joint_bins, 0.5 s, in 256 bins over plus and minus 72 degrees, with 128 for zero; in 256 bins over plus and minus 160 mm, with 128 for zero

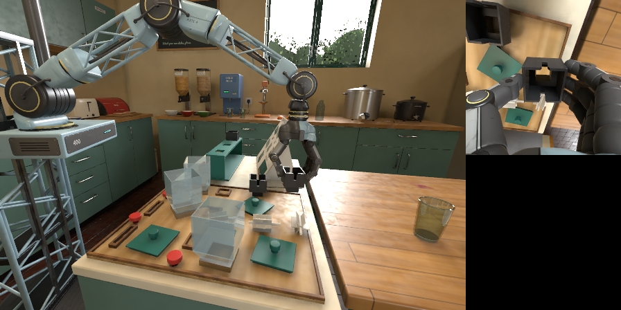R joints 4 56 -7 66 7 58 -5, 904 -124 141, 1 -1 -100, 99 -12 1, 60, tips 0 -42 175, 30 41 178, 0 41 178, -30 41 178. Torso joints 496. Base. Camera 651 -780 394, 7 96 -28, 100 -7 1

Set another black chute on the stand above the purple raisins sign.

121 113 133 143 122 127 115 76 128 128 128 128 128 128 128 128 128 128 128 128 128 128 128 128
